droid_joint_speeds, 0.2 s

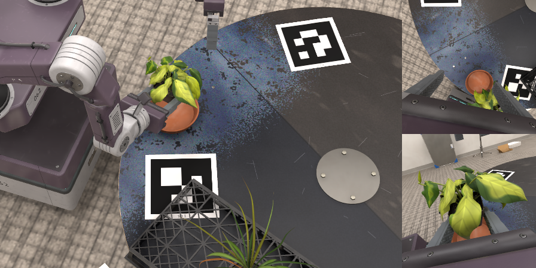R joints -1 60 117 102 64 3, 421 51 374, 19 89 -42, 98 -21 0, 60. L joints 1 35 78 0 67 14, 496 194 507, 0 0 -100, 26 -97 0, 110. Torso joints 155. Camera 760 -860 1718, -14 52 -85, 96 29 2

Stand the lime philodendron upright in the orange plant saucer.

[-0.28, 0.58, -0.59, 0.04, -0.02, 0.05, 0.49, 0.00, 0.00, 0.00, 0.00, 0.00, 0.00, 0.00, 0.000]
